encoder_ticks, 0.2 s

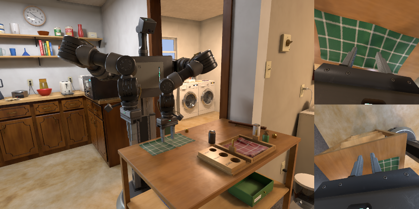R joints 107 26 -116 99 -69 12 60, 539 -213 992, 0 0 -100, -98 -20 0, 22. L joints 97 -3 -117 106 -62 -1 32, 408 6 891, 0 0 -100, 25 -97 0, 54. Torso joints 771. Base. Camera 1223 -343 1273, -92 33 -21, 35 94 -4
3270,2342,727,3178,1259,2188,2736,22,3147,2009,719,3258,1341,2036,2414,54,771,0,0,2048

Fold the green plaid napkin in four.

3267,2342,726,3179,1260,2186,2736,22,3127,1996,699,3232,1357,2024,2424,54,773,0,0,2048
